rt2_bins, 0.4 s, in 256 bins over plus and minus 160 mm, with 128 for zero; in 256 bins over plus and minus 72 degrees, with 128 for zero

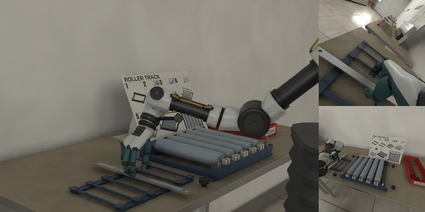R 579 -223 42, 0 0 -100, 52 85 0, 39, tips 15 20 124, 24 74 126, 6 74 125, -10 40 66, -21 39 59. Base. Camera 378 1199 532, 10 -98 -19, -99 -11 5

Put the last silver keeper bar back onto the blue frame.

0 129 128 118 128 128 128 152 128 128 128 128 128 128 128 128 128 128 128 128 128 128 128 128 128 128
